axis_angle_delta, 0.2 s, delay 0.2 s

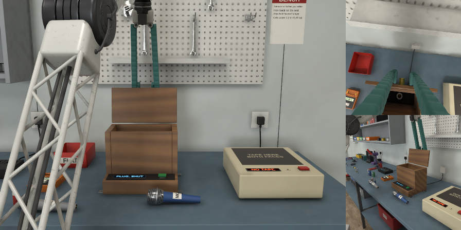R 818 529 342, 18 17 -97, 71 -71 0, 46. Camera -23 -449 471, 70 69 -18, 70 -71 0

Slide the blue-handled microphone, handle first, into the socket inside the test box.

position: -0.1 -0.1 3.0; rotation: -0.17 -0.70 0.69 0.7; gripper: 5.6
